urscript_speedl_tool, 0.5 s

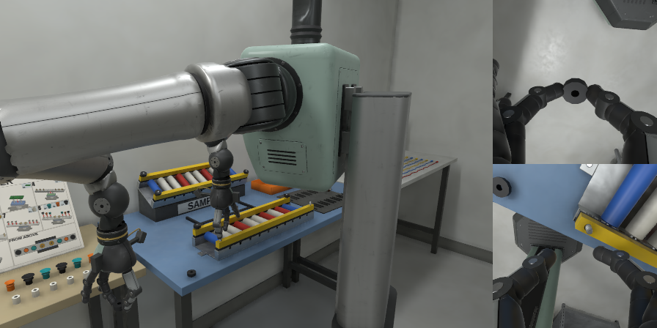R -75 464 1015, 1 100 1, 25 -1 97, 38, tips 0 -29 145, 23 102 130, 0 27 147, -23 103 129. L -274 464 645, 0 100 0, 90 0 -45, 21, tips 0 21 144, 23 -81 144, 0 -18 146, -23 -78 145. Base. Camera 579, 0 23 97, 100 0 0

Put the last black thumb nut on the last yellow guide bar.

speedl(in_tool([0.121, -0.186, 0.093, 0.00, 0.01, -1.09]), a=5) # right
rq_move(179) # right
set_thumb([0.000, 0.000, 0.000]) # right
set_index([0.000, 0.000, 0.000]) # right
set_middle([0.000, 0.000, 0.000]) # right
set_ring([0.000, 0.000, 0.000]) # right
speedl(in_tool([-0.002, 0.000, 0.001, 0.00, 0.00, 0.00]), a=5) # left
rq_move(242) # left
set_thumb([0.000, 0.000, 0.000]) # left
set_index([0.000, 0.000, 0.000]) # left
set_middle([0.000, 0.000, 0.000]) # left
set_ring([0.000, 0.000, 0.000]) # left
set_base([0.000, 0.000, 0.000])
